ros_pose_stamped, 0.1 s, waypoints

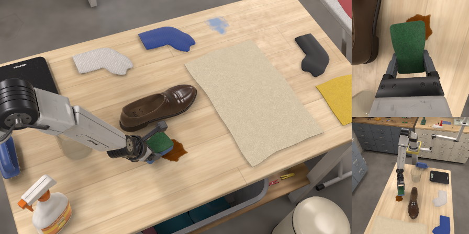R 675 -14 55, 58 16 -80, 27 -96 0, 51. Camera 395 -514 1165, 30 44 -85, 90 -42 10
pose: {position: {x: 0.6754, y: -0.0137, z: 0.0554}, orientation: {x: -0.939, y: -0.132, z: -0.315, w: 0.043}}
gripper: {position: 0.0505}

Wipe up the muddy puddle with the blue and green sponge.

pose: {position: {x: 0.7040, y: 0.0027, z: 0.0405}, orientation: {x: -0.934, y: -0.160, z: -0.314, w: 0.053}}
gripper: {position: 0.0493}
